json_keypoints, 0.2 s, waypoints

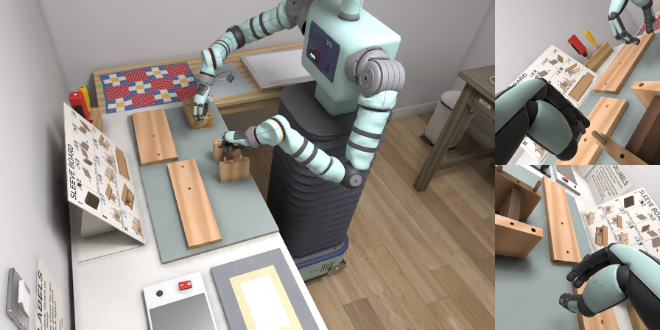R 457 -107 1001, 0 1 -100, 72 70 0, 17, tips 13 24 104, 20 54 106, 6 55 105. L 439 111 1016, 24 -24 -94, -83 45 -32, 0, tips 17 -37 68, 15 -39 104, 5 -37 63. Base. Camera 746 980 1867, -29 -65 -70, -93 36 5
{"right": {"points": [456.4, -107.5, 1121.5, 443.1, -119.9, 1001.4, 470.0, -93.8, 1001.5], "thumb": [13.1, 24.4, 104.1], "index": [19.7, 54.3, 105.6], "middle": [5.8, 54.5, 105.4]}, "left": {"points": [410.4, 139.3, 1128.6, 430.4, 115.2, 1012.3, 447.0, 106.1, 1018.8], "thumb": [17.3, -37.1, 67.6], "index": [14.6, -39.1, 104.3], "middle": [4.8, -36.6, 62.9]}, "base": [0.0, 0.0, 0.000]}

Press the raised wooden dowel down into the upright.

{"right": {"points": [460.7, -151.7, 1121.5, 446.8, -164.7, 1001.4, 474.8, -138.0, 1001.5], "index": [19.8, 54.2, 105.6]}, "left": {"points": [409.5, 131.6, 1120.5, 429.3, 107.0, 1004.3, 446.0, 98.0, 1010.8], "index": [14.0, -40.0, 104.9], "middle": [4.8, -36.6, 62.8]}, "base": [0.1, 0.0, 0.000]}
